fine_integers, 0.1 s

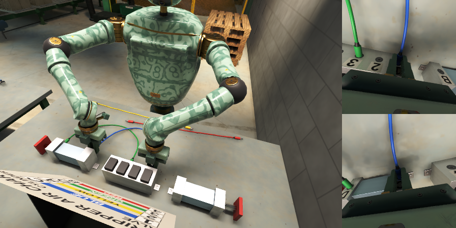R 535 -137 897, 12 0 -99, 0 100 0, 13. L 534 132 898, 14 0 -99, 0 100 0, 13. Base. Camera 868 261 1532, -72 -16 -68, -28 96 7
53523,-13666,89693,0,30203,44,1259,53446,13230,89758,5,30011,-45,1258,0,0,0

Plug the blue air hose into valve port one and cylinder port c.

53741,-13697,89743,-3,30126,7,2959,53698,13272,89704,3,29933,-82,2958,10,0,0
